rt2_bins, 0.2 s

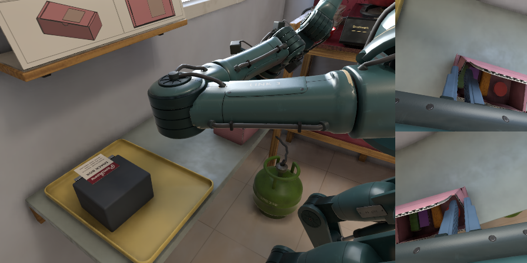R 422 -107 130, 57 2 -82, -2 -100 -4, 12. L 415 79 129, 57 2 -82, 9 -100 4, 12. Base. Camera 68 621 475, 54 -61 -58, -76 -65 -2

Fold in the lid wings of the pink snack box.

0 128 122 129 129 132 131 228 128 134 128 126 129 130 228 128 128 128
